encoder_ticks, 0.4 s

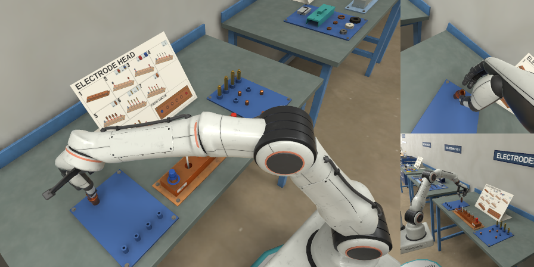R joints -39 30 77 -40 51 33, 669 426 89, 0 1 -100, 99 12 0, 32, tips 21 39 176, 33 93 178, 9 93 178, -14 57 94, -30 55 84. Torso joints 408. Base. Camera 46 449 826, 54 -41 -73, -66 -75 -7
1605,2384,2922,1589,2629,2425,32,21,39,176,33,93,178,9,93,178,-14,57,94,-30,55,84,408,0,0,2048

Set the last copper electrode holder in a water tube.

1607,2392,2952,1582,2588,2462,32,21,39,176,33,93,178,9,93,178,-15,57,94,-31,56,84,408,0,0,2048
